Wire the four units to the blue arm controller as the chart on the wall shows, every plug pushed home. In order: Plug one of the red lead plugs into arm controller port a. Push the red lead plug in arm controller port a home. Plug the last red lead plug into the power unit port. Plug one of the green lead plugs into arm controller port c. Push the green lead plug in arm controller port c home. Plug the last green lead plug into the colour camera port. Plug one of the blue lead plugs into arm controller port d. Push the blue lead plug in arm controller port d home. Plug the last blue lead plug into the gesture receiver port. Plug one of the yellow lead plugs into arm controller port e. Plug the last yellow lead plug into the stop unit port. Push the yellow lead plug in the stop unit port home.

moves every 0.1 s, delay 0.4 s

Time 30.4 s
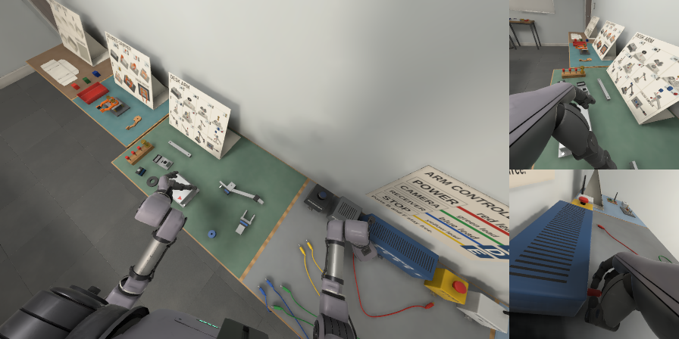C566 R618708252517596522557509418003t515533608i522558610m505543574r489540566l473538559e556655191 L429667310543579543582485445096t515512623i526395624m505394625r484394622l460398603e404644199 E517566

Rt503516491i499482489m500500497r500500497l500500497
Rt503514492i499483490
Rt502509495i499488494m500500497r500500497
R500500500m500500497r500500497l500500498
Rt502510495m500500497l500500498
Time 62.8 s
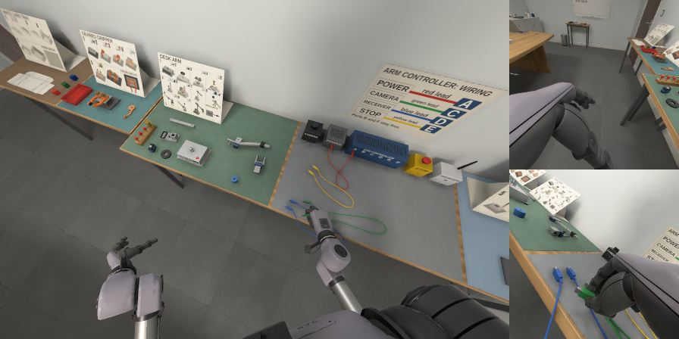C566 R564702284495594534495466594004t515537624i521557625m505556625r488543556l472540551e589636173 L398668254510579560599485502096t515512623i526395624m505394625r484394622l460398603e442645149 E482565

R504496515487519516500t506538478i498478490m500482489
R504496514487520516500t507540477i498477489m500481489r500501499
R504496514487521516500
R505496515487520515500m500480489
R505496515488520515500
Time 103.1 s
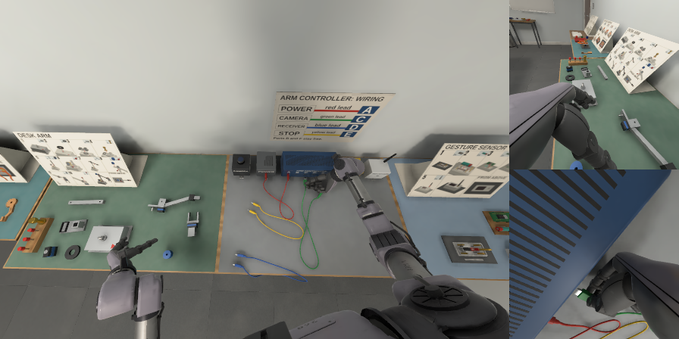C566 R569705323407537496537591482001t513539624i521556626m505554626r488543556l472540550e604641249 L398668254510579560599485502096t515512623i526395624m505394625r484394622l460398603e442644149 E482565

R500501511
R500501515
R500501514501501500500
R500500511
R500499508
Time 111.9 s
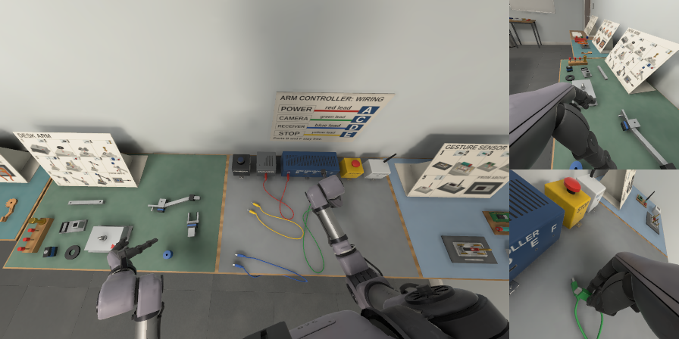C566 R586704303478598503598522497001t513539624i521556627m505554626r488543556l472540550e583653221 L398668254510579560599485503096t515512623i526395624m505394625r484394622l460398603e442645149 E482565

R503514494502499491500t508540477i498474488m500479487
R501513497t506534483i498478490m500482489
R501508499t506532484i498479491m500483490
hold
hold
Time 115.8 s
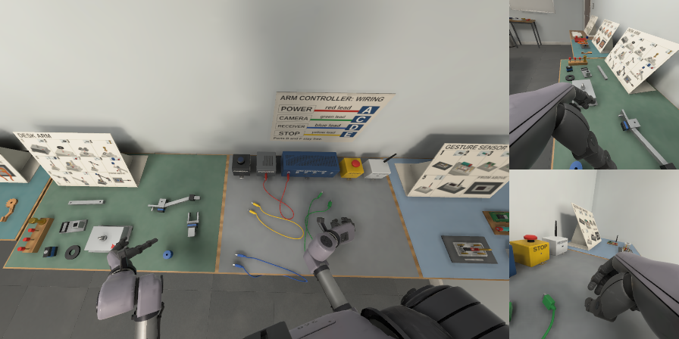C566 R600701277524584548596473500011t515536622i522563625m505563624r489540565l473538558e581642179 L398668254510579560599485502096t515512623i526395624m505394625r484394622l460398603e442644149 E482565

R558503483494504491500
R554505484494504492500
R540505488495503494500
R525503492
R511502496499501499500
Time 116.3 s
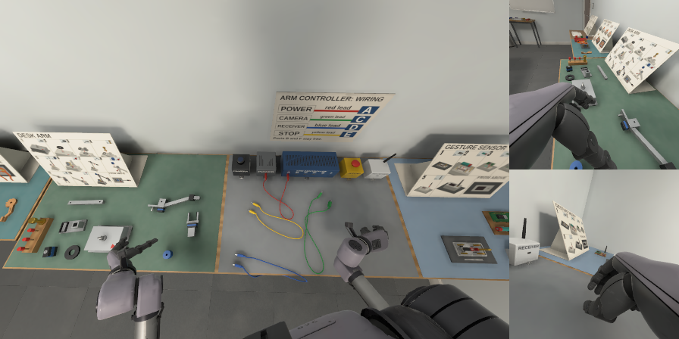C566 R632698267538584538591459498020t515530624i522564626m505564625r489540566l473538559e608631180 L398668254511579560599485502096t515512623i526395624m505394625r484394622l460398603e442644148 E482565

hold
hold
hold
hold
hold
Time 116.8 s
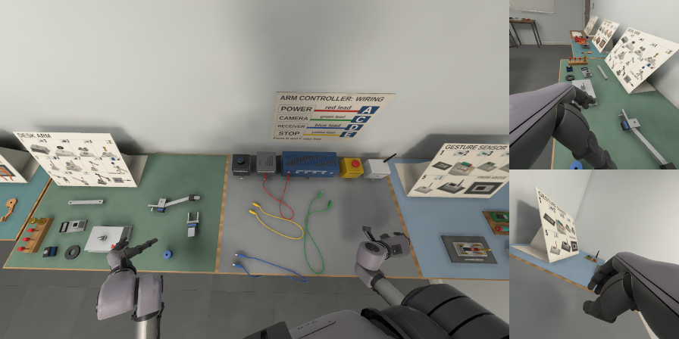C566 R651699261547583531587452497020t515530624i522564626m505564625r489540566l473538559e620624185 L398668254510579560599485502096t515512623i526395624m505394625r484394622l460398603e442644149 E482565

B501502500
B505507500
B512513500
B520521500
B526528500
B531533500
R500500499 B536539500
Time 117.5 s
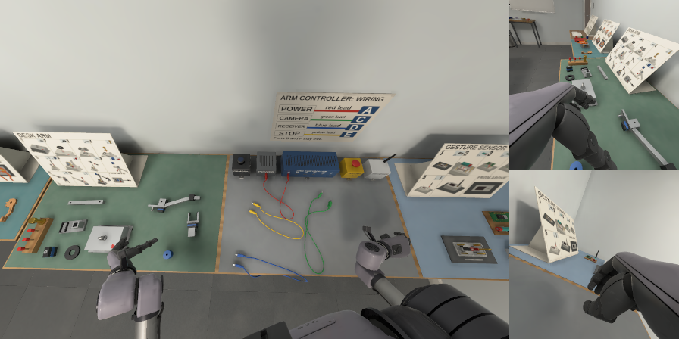C566 R651699261547583530587451497020t515530624i522564626m505564625r489540566l473538559e619624185 L398668254510579560599485503096t515512623i526395624m505394625r484394622l460398603e442644149 E482565

B541544500
B543547500
B546550500
B547551500
B549553501
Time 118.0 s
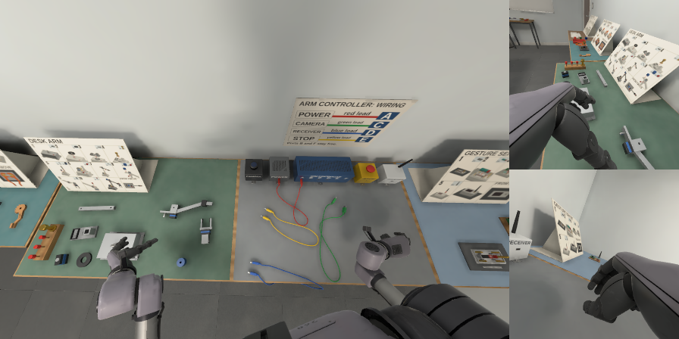C566 R651699261547583530587451497020t515530624i522564626m505564625r489540566l473538559e620624185 L398668254510579560599485503096t515512623i526395624m505394625r484394622l460398603e442644149 E482565

B547551501
B546550500
B544547500
B542545500
B539542500
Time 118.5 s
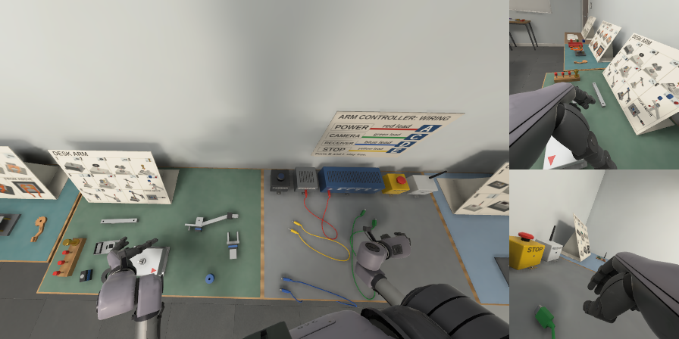C566 R651699261547583531587452497020t515530624i522564626m505564625r489540566l473538559e620624185 L398668254510579560599485502096t515512623i526395624m505394625r484394622l460398603e442645149 E482565

B534536500
B528530500
B521523500
B515517500
B509510500
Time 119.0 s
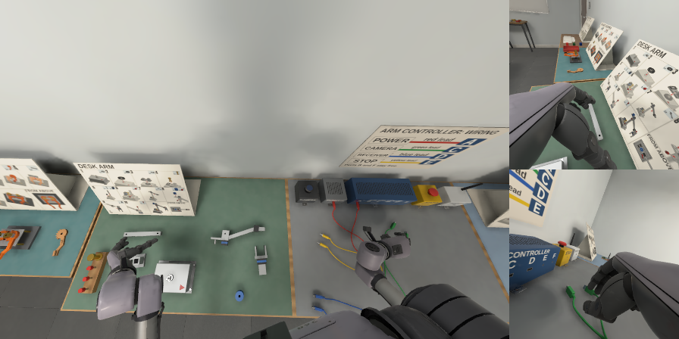C566 R650700262547583531587452497020t515530624i522564626m505564625r489540566l473538559e620624185 L398667254510579560599485502096t515512623i526395624m505394625r484394622l460398603e442645148 E482565

hold
hold
hold
hold
hold
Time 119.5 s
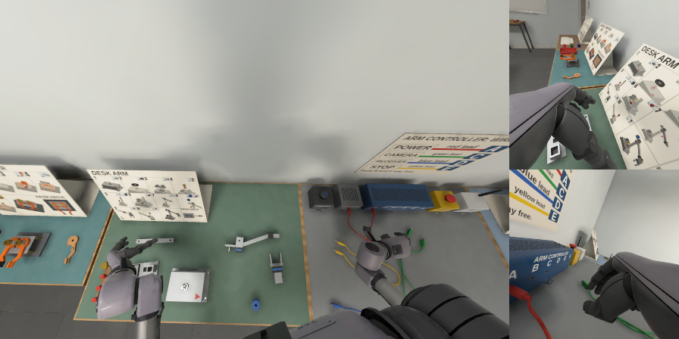C566 R650700261547583530587452497020t515530624i522564626m505564625r489540566l473538559e620624185 L398667254510579560599485502096t515512623i526395624m505394625r484394622l460398603e442645149 E482565

hold
hold
R506499498499500499500
R514499496499501498500
R528499493498502496500
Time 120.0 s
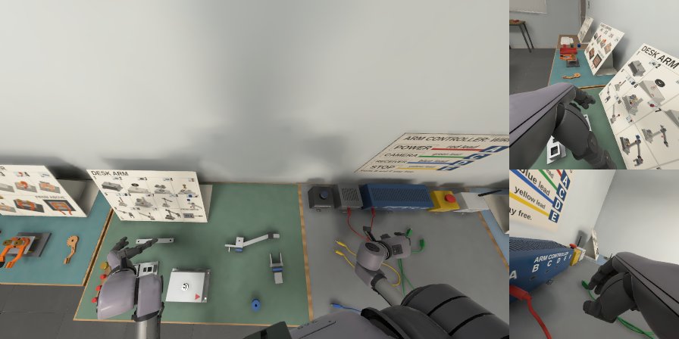C566 R651699261547583530587451497020t515530624i522564626m505564625r489540566l473538559e620624185 L398668254510579560599485502096t515512623i526395624m505394625r484394622l460398603e442644149 E482565

R539500491496502495500
R544504489495502494500
R542509489496503494500
R531509492497503496500
R519506495498501497500
R509502498
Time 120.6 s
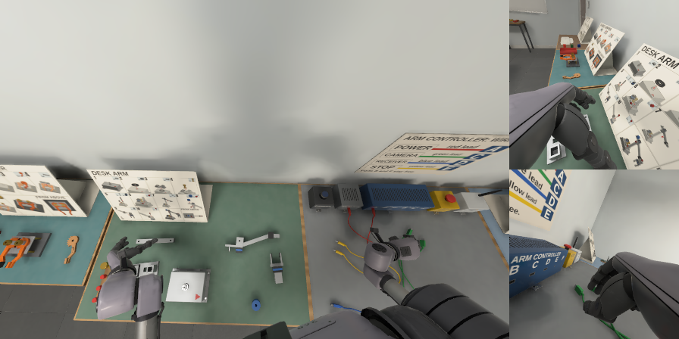C566 R662699258552581527585447497020t515530624i522564626m505564625r489540566l473538559e625620187 L398668254510579560599485502096t515512623i526395624m505394625r484394622l460398603e442644149 E482565

hold
hold
hold
hold
R501501503500505502500
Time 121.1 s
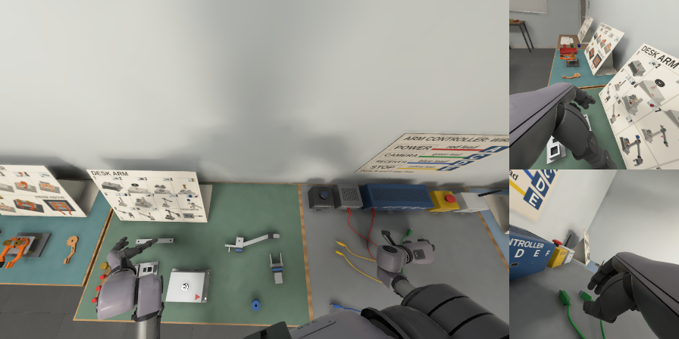C566 R676702255558579521581441498020t515530624i522564626m505564625r489540566l473538559e627620191 L398668254510579560599485502096t515512623i526395624m505394625r484394622l460398603e442644149 E482565

R503501506499511505500
R505501511499518508500
R506501514498524510500
R506502516497526511500
R507502516497527511500
R508502515497527512500
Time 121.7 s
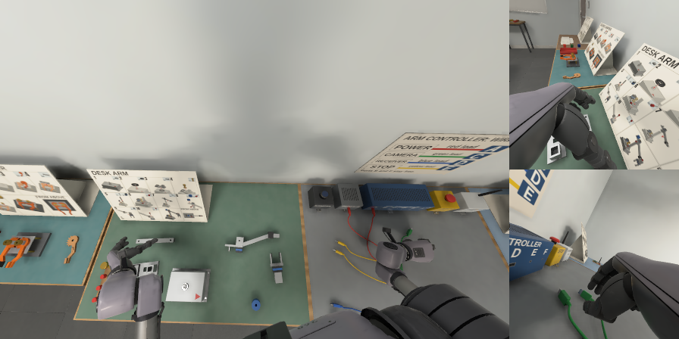C566 R677703256557581517582444492020t515530624i522564626m505564625r489540566l473538559e627621193 L398668254510579560599485502096t515512623i526395624m505394625r484394622l460398603e442644149 E482565

R508503514497527511500
R507507512498522509500
R504513509499516507500
R501516503499509504500
R499514501
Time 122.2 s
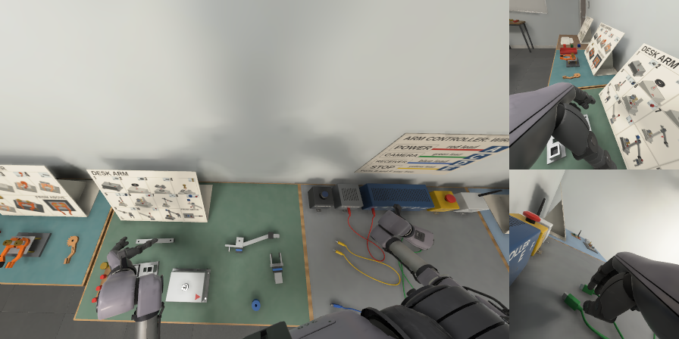C566 R680704263539591489579461452020t515530624i522564626m505564625r489540566l473538559e630624216 L398668254510579560599485502096t515512623i526395624m505394625r484394622l460398603e442645149 E482565

R499509499
hold
Rt500497501
hold
Rt500500501i500497500m500499501
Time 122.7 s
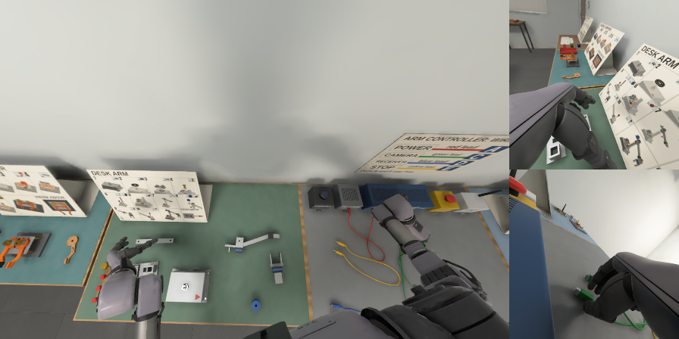C566 R681710265528594480570466438020t515530624i522564626m505564625r489540566l473538559e625631225 L398668254510579560599485502096t515512623i526395624m505394625r484394622l460398603e442645149 E482565

Rt500503501i499494500m500496501
Rt500504500m500495500
Rt500504500i499494499m500494499
Rt500504500i499494500m500494500
Rt500499500i500499500m500495500
Rt500501500i500499500m500499500
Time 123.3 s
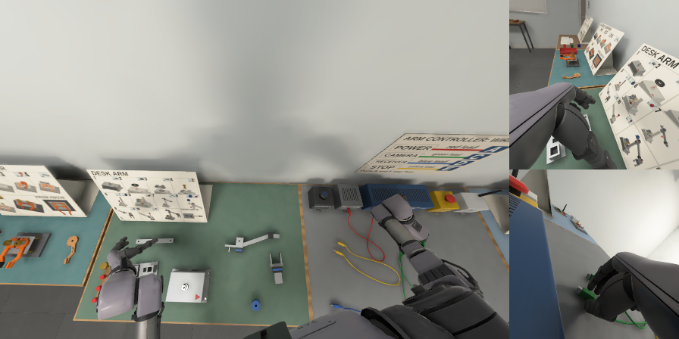C566 R681711266528594481571466438015t515533624i522562626m505564626r489540566l473538559e625631225 L398668254510579560599485502096t515512623i526395624m505394625r484394622l460398603e442645149 E482565

Rt501509497i500495497m500497497r500500499l500500499
Rt502518494i499490496m500493496r500500497l500500497
Rt502522491i499488495m500490495
R501500499r500500497
R500497500i499488495r500500497l500500498
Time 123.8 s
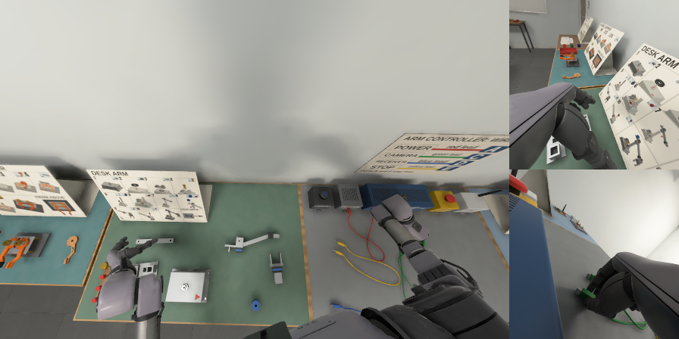C566 R681711266528594480571466438008t515535624i521558626m505557626r489540566l473538559e624631226 L398668254510579560599485502096t515512623i526395624m505394625r484394622l460398603e442644149 E482565

R500492501t502514495i499491497m500494497l500500498
R500485501r500500497l500500498
R500480501r500501497l500501498
R500482500t502515495m500493497l500501498
R500488500t502517493i499489496m500492496r500501497l500501498
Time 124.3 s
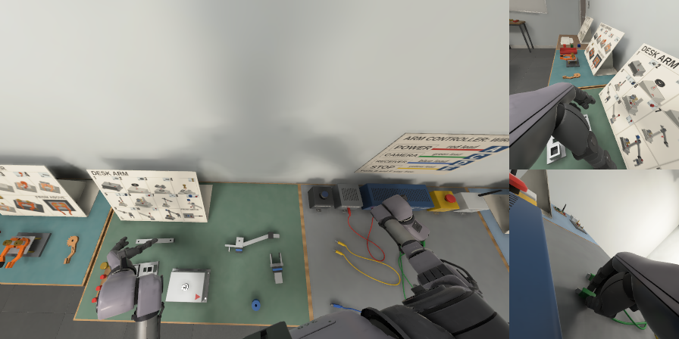C566 R681711265528594480571466438004t515538624i521557625m505557625r489540562l473538556e625631225 L398668254510579560599485502096t515512623i526395624m505394625r484394622l460398603e442644149 E482565

R500494500t502515495i499491497m500493497r500501498l500501498
Rt502514495
Rr500501499l500501499
Rr500501499l500501499
R499500500500500501500t502518493i499490496m500492496
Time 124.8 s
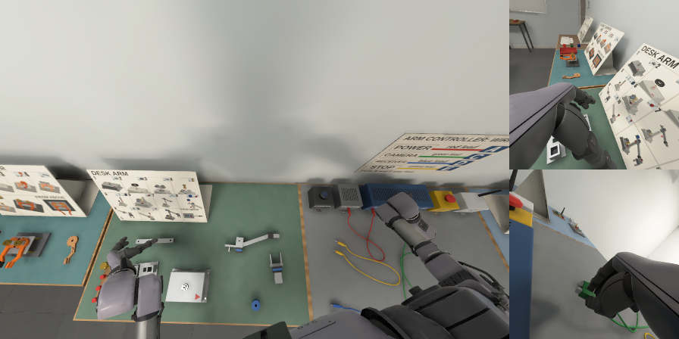C566 R681703266528594480571466438005t515537624i521557625m505557625r488541558l473539553e631623223 L398668254510579560599485502096t515512623i526395624m505394625r484394622l460398603e442644149 E482565

R494497502501499502500t504527488i499485494m500488494
R488493506502497504500t504529486i499484493m500487493
R476488511504494509500i499484493m500486493
R464485515505491513500t505531485i499482493m500485493
R453487517505489516500i499482492
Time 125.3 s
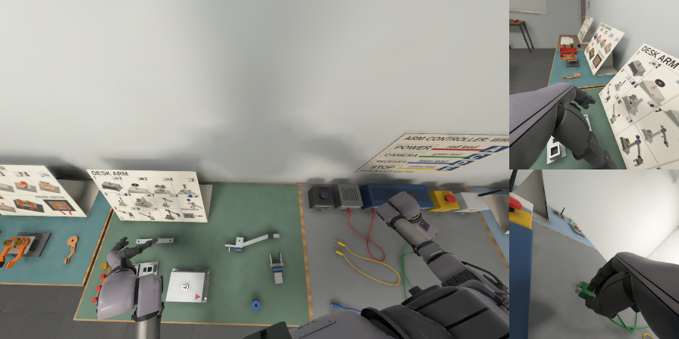C566 R681702266528594480571466438005t515537624i521557625m505557625r488543556l472540551e632623223 L398668254510579560599485502096t515512623i526395624m505394625r484394622l460398603e442644149 E482565

R447494517505489518500t506534482i498480491m500483491
R442498515505488519500t507538478i498478489m500482489
R443500513505489519500t507540477i498477489m500481489
R443501511506489519500t507540476m500480488
R443501509506489518500
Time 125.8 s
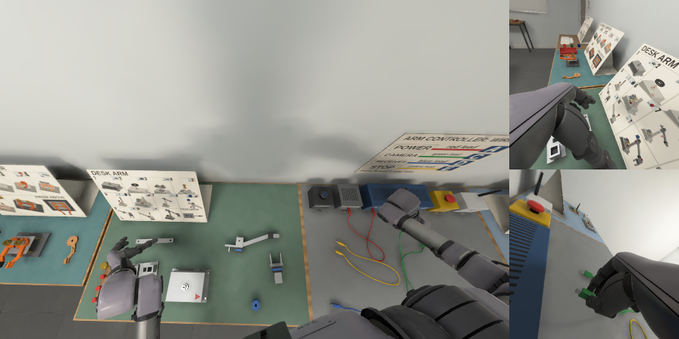C566 R666697272514598490582483446003t514538624i521556625m505556625r488543556l472540551e642606223 L398668254510579560599485502096t515512623i526395624m505394625r484394622l460398603e442644149 E482565

R442501507505489518500
R442502505505490518500
R441503503505490518500
R442504501506490517500t506537480i498478490m500481490
R445507499506491516500t506536480m500482490
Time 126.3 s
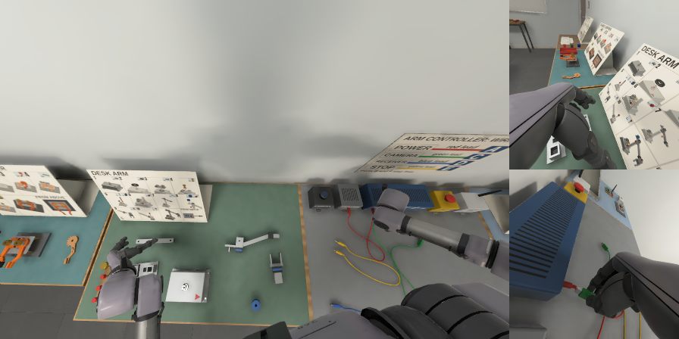C566 R635696278483599500592516464002t514539623i521556625m505556625r488543556l472540551e647592231 L398668254510579560599485502096t515512623i526395624m505394625r484394622l460398603e442645149 E482565

R452509499505492514500t505532485i498481492m500484492r500501500
R464508499503494511500t505530486i499482492m500485492
R477505499502496507500
R491502499t505531485m500484492
R497501500501500501500
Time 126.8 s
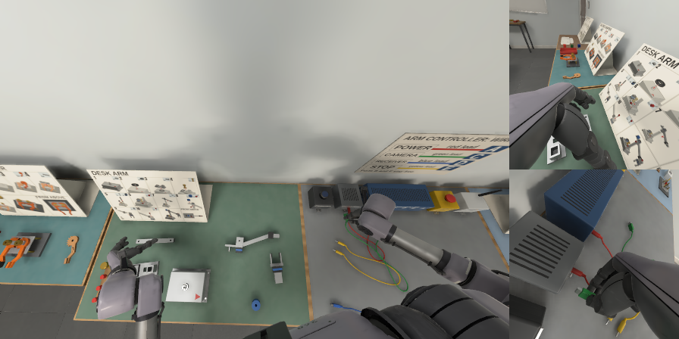C566 R601698279452588503586548485003t514539624i521556626m505556625r488543556l472540551e637615213 L398668254510579560599485503096t515512623i526395624m505394625r484394622l460398603e442645149 E482565

hold
R500500500
hold
hold
B499497498
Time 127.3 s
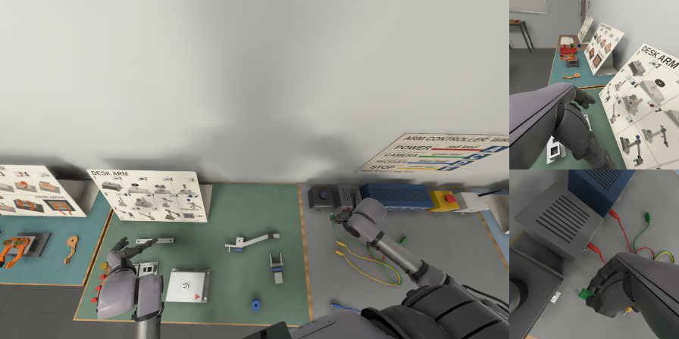C566 R592700279444583502583556491003t514538624i521556626m505556625r488544556l472540551e632621208 L398668254510579560599485502096t515512623i526395624m505394625r484394622l460398603e442645149 E482565

B496490494
B493480488
B489469481
B485459474
B482450469
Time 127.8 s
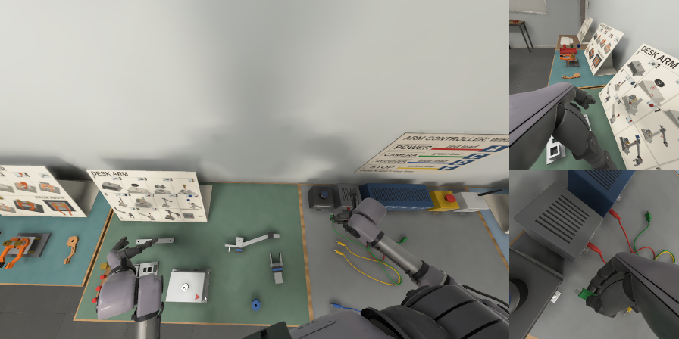C566 R592700279444583503582556491003t514538624i521556626m505556625r488544556l472540551e632621209 L398667254510579560599485502096t515512623i526395624m505394625r484394622l460398603e442645148 E482565

B480444465
B478440462
B476437460
B476437460
B476436459
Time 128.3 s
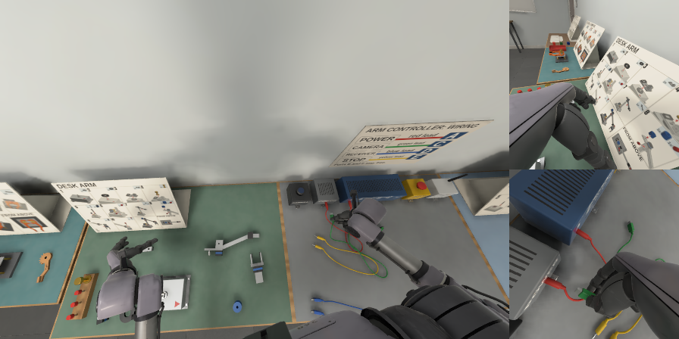C566 R592700279444583503583556491003t514538624i521556626m505556625r488544556l472540551e629621210 L398668254510579560599485502096t515512623i526395624m505394625r484394622l460398603e439644148 E482565

B478440462
B479444465
B482452470
B485460474
B489469480
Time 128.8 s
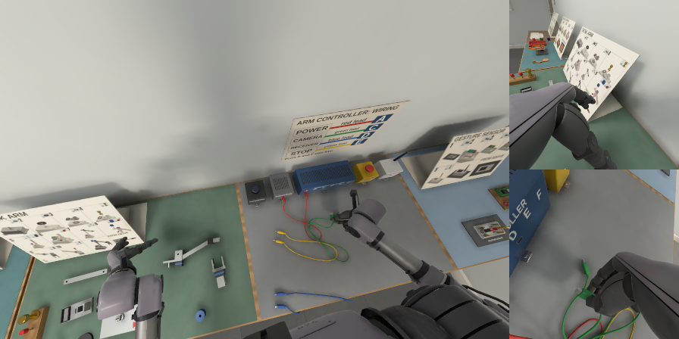C566 R592700279444583503583556491003t514538624i521556626m505556625r488544556l472540551e632621208 L398668254510579560599485503096t515512623i526395624m505394625r484394622l460398603e442645149 E482565

B493479487
B496489493
hold
hold
hold
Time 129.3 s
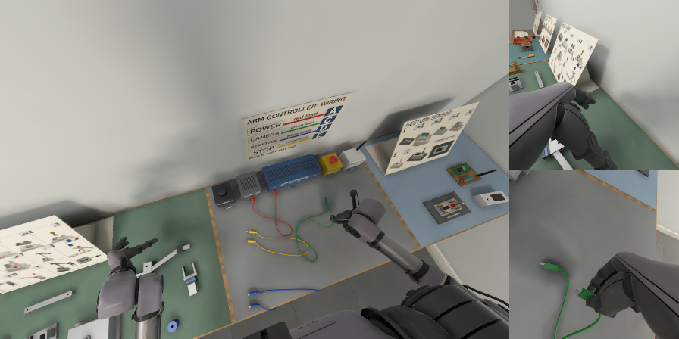C566 R593700279444583503583556491003t514538624i521556626m505556625r488544556l472540551e631621209 L398668254510579560599485503096t515512623i526395624m505394625r484394622l460398603e441645148 E482565

hold
hold
hold
R493499503503501498500
R485497507506501496500
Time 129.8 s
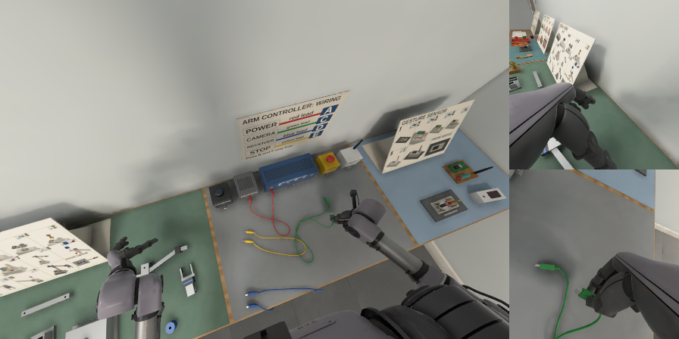C566 R592700279444583503583556491003t514538624i521556626m505556625r488544556l472540551e632621208 L398668254510579560599485502096t515512623i526395624m505394625r484394622l460398603e442645149 E482565

R472496512511502494500t505533484i498481492m500483491
R463495517514503491500t506537481i498479491m500481490
R455496521513501495500t507540477i498477489m500480488
R449497525510497502500t507542475i498475488m500478487
R455500527506491510500t507539478i498477489m500480488
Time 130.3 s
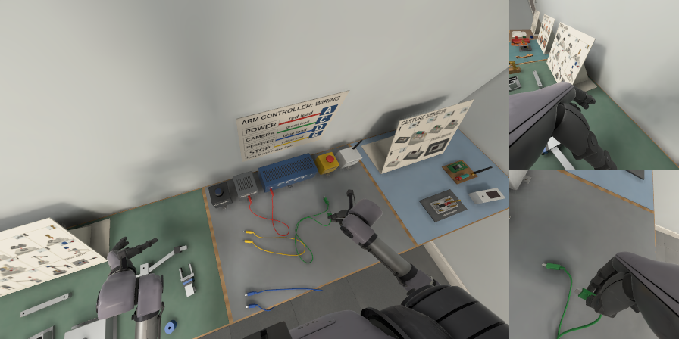C566 R588699281448585508585553493003t514538624i521556626m505556625r488544556l472540551e626627205 L398668254510579560599485503096t515512623i526395624m505394625r484394622l460398603e442645149 E482565

R463504525500487517500t506535482i498479491m500482490
R469506522496484521500t507537480i498478490m500481489
R472506520494484523500t507540477i498476489m500479488
R477504516494486520500t508542475i498475488m500478487
R483503512495489515500
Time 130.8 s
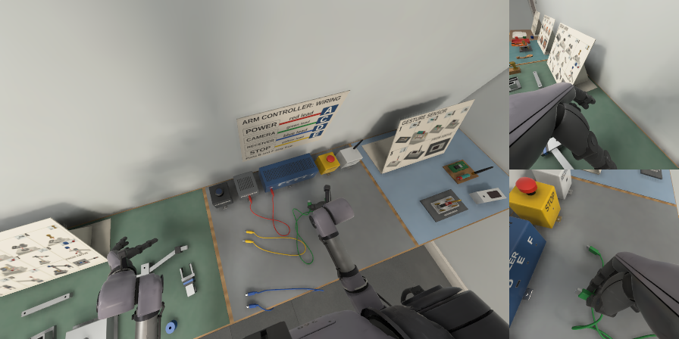C566 R565698293443580519582557508002t513539624i521556626m505556625r488544556l472540551e587649200 L398668254510579560599485503096t515512623i526395624m505394625r484394622l460398603e442645149 E482565

R491502507497493509500
hold
Rt507539478i498477489m500480488
Rt506532484i498481491m500483491
Rt506532485i498482492m500484492
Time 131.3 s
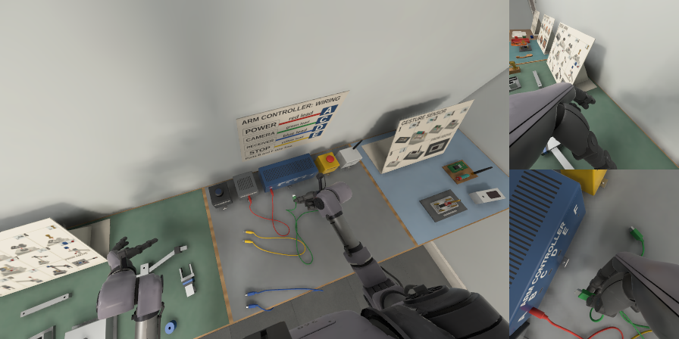C566 R551699301418558496556581518002t513538624i521556626m505556625r488544556l472540551e595650216 L398668254510579560599485502096t515512623i526395624m505394625r484394622l460398603e442645149 E482565

hold
hold
R499500500
hold
hold
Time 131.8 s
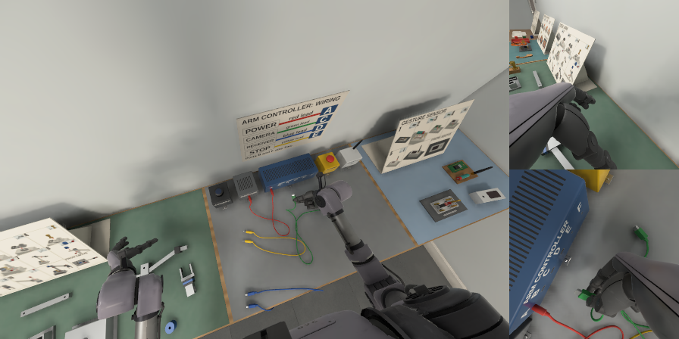C566 R551699301418556495555582518003t513538624i521556626m505556626r488544556l472540551e596649218 L398668254510579560599485502096t515512623i526395624m505394625r484394622l460398603e442644149 E482565

hold
R500502503497499503500
R500505506493498507500
R500508511489497511500t506534483i498480491m500483490
R500512513485495515500
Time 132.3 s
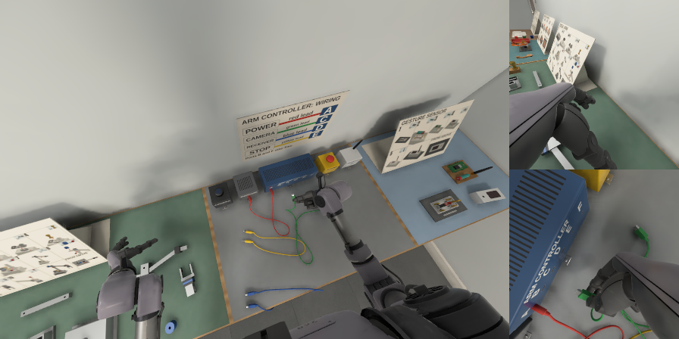C566 R551699301418556495555582518003t513538624i521555626m505556626r488544556l472540551e596649218 L398668254510579560599485502096t515512623i526395624m505394625r484394622l460398603e442644149 E482565

R500513516483494517500t507538480i498478490m500481489
R500512517483495516500t508541476i498476488m500479487
R498507516489497511500t508543475m500478487
R496503513495498505500
R497502507498499501500t508540477i498477489m500480488
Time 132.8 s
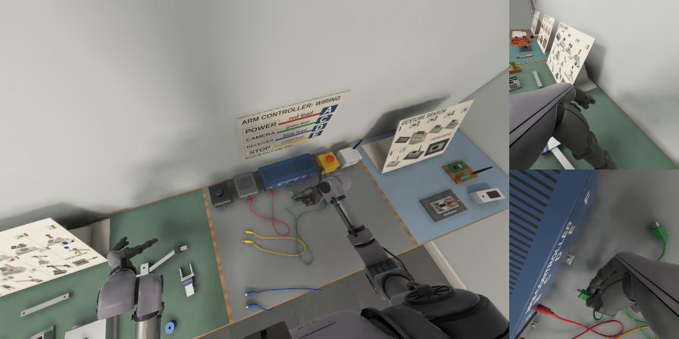C566 R550703305409538481538593505003t513538624i521555626m505556625r488544556l472540551e599648229 L398668254510579560599485502096t515512623i526395624m505394625r484394622l460398603e442644149 E482565

Rt506533484i498481492m500483491
Rt506532485i499482492
hold
R500500501m500483491
R498500505499501499500
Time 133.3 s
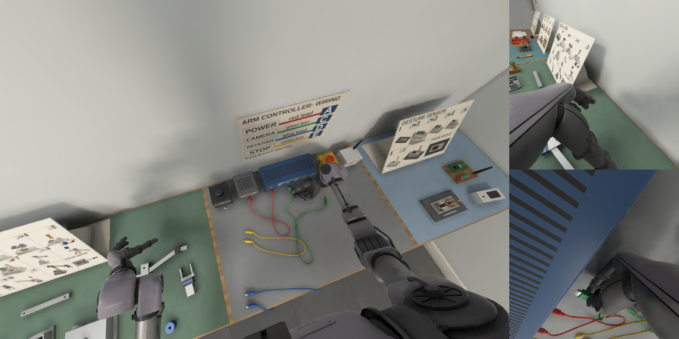C566 R549705311406521472524597492002t513538624i521555626m505556626r488544556l472540551e594647246 L398668254510579560599485502096t515512623i526395624m505394625r484394622l460398603e442645149 E482565

R496500510498502499500
R496500512
R496500511
R497500509
R497499507
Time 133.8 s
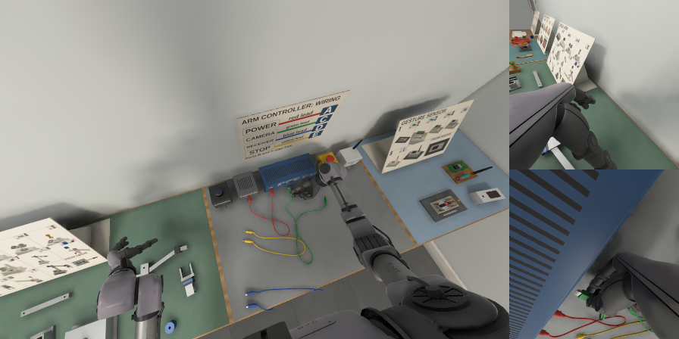C566 R549705313406522473525596491003t513538624i521555626m505556626r488544556l472540551e593647247 L398668254510579560599485502096t515512623i526395624m505394625r484394622l460398603e442644149 E482565

R498499506
R497498507t507536481i498479491m500482490
Rt508540478i498477489m500480488
Rt509543474i498475487m500477486
hold
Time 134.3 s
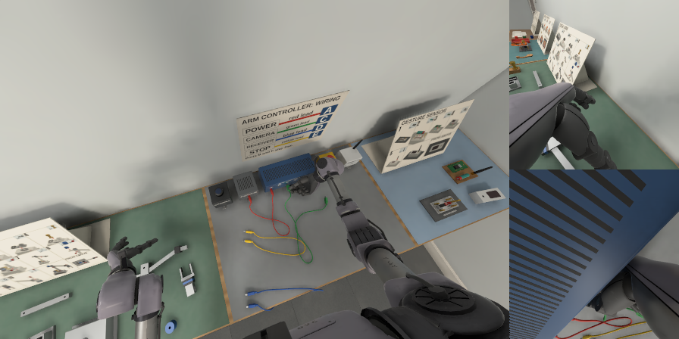C566 R547705317406522473526596490003t513538624i521555626m505556626r488544556l472540551e589646253 L398668254510579560599485502096t515512623i526395624m505394625r484394622l460398603e442644149 E482565

hold
R497496508
R496496510
R495495510
R495495510
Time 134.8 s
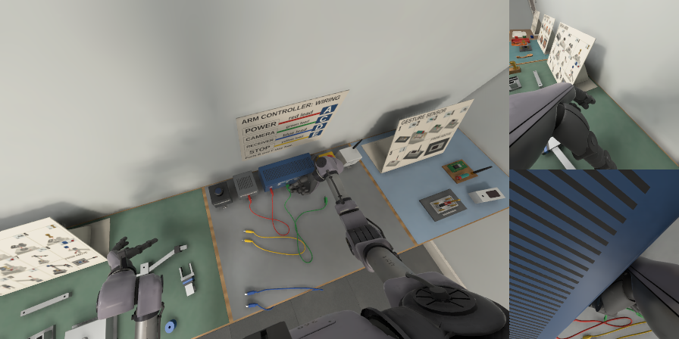C566 R547705318406522473526596490002t512539624i521555626m505556626r488544556l472540551e588646253 L398668254510579560599485502096t515512623i526395624m505394625r484394622l460398603e442644149 E482565

R496495509502501500500
hold
hold
R495495510
R494495512
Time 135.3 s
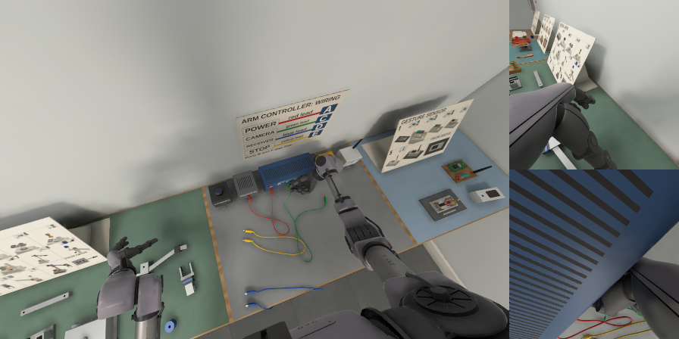C566 R547705319406523473526596489002t512539624i521556626m505557626r488544556l472540551e588646255 L398668253510579560599485502096t515512623i526395624m505394625r484394622l460398603e442644149 E482565

R493496512
R493496512
hold
R495496510
hold
hold
